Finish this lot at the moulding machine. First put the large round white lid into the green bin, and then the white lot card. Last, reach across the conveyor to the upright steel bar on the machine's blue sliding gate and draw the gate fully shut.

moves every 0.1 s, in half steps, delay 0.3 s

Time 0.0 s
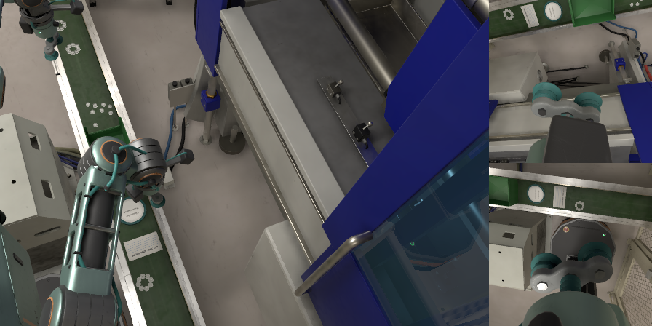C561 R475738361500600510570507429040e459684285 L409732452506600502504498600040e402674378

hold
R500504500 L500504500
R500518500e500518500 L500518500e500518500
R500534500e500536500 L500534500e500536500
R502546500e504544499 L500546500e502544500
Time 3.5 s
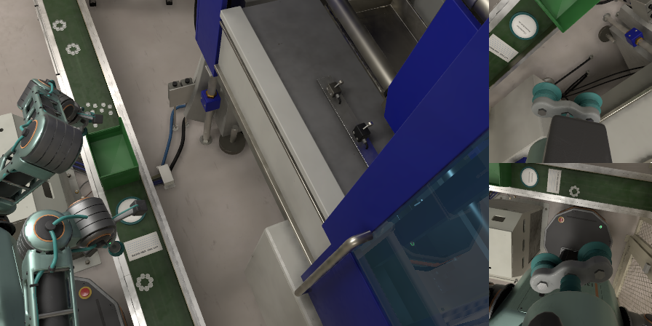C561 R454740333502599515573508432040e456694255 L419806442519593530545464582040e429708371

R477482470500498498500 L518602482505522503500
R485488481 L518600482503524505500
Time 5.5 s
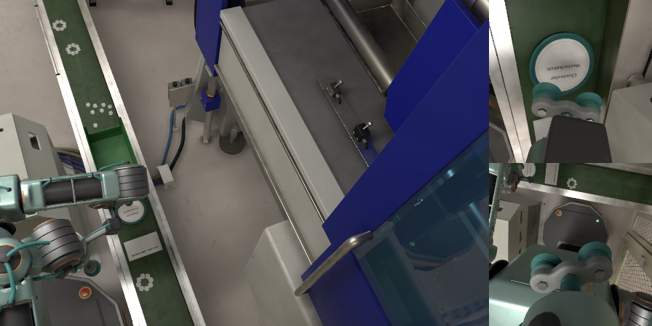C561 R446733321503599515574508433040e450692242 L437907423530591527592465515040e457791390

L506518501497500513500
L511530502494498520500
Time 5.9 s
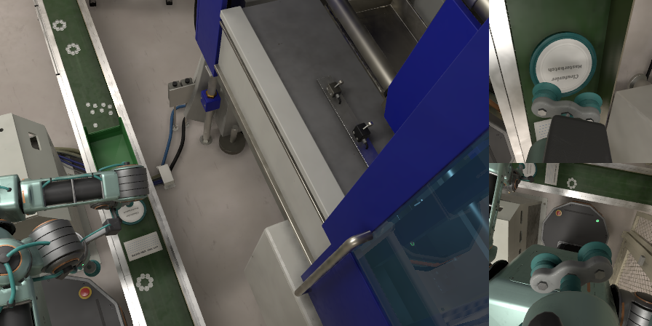C561 R446733321503599515574508433040e450692242 L438909423526593526594470515040e457791390

L517546502493496530500
L513544505495496524500
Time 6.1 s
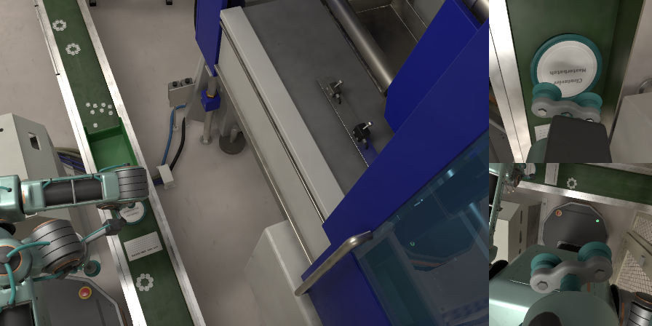C561 R446733321503599516574508433040e450692242 L440914424516596523597480517000e457793389

L508542506496498517500
L503536505e490534502
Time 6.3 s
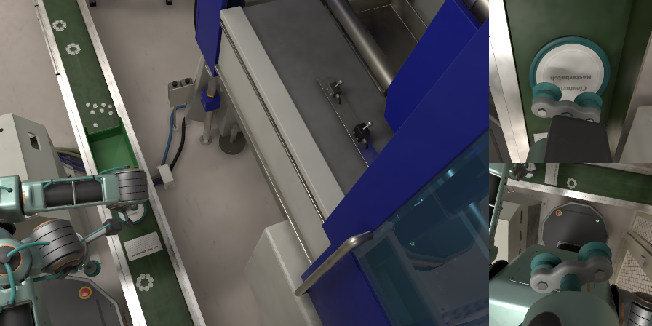C561 R446733321503599516574508433040e450692242 L441920424504598521598492519000e456795389

L501528506e492528500
L499518504
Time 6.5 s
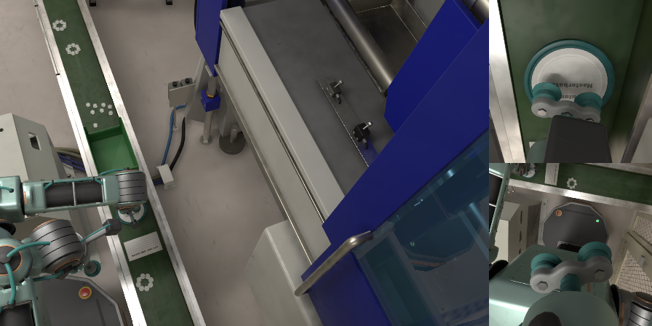C561 R446733321503599516574508433040e450692242 L442924425497598519598499520000e455799390

L498512502
hold
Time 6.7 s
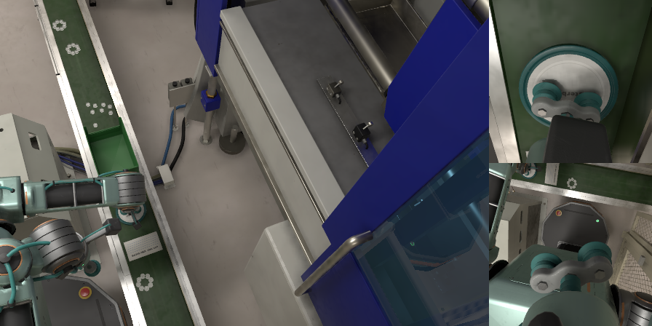C561 R446733321503599515574508433040e450692242 L442928425496598519598500520000e454802390

hold
L500496500
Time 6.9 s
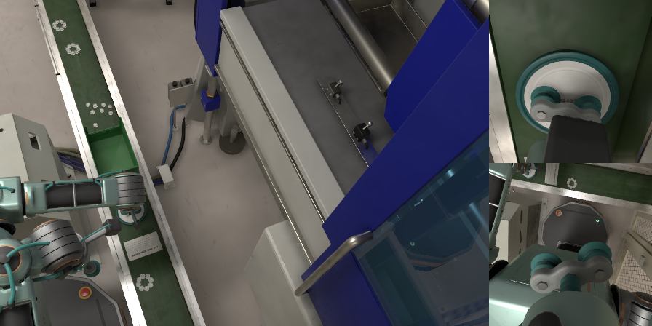C561 R446733321503599516574508433040e450692242 L442928426496598518598500519000e453803391

L500484500
R500500500 L500464502502500498500
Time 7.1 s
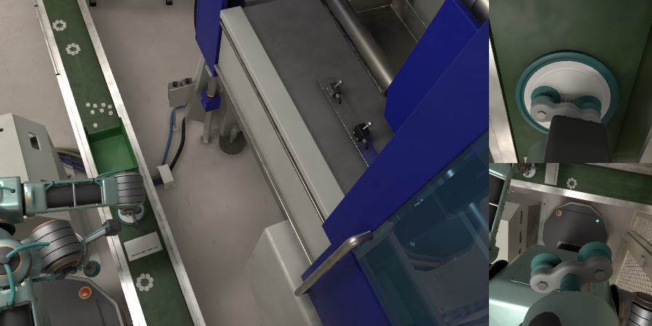C561 R446733321503599516574508433040e450692242 L442928426496598518598500519000e453803391

L500446502503500495500
L499426504506502488500
